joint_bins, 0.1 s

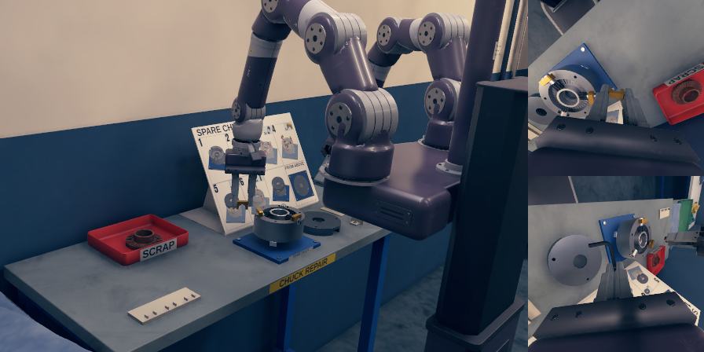R joints 21 26 58 77 53 55 -68, 389 -162 144, -2 71 -71, -1 71 71, 5. L joints -10 35 21 108 -1 17 -31, 409 125 141, 0 0 -100, 67 74 0, 27. Torso joints 857. Base. Camera -486 1050 616, 64 -71 -30, -73 -68 7

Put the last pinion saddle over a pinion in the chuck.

128 128 128 128 128 128 128 0 118 130 127 125 123 131 135 58 128 128 128 128
